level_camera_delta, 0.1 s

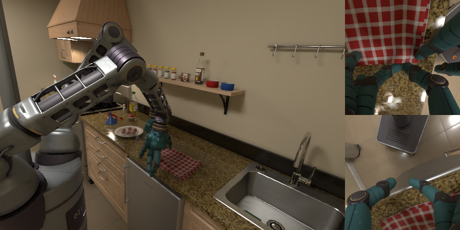R -85 631 901, -14 96 -23, -33 17 93, 35, tips 0 -33 232, 37 164 207, 0 31 235, -37 163 208. L -88 617 1121, 0 100 0, -68 0 -73, 0, tips 0 15 232, 37 -125 232, 0 -13 235, -37 -125 232. Camera 669, 2 31 95, 100 -7 0

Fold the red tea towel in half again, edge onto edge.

R500501499498500500501t500500500i500500500m500500500r500499500 L502498501t500492497i500499499m500513495r500500500
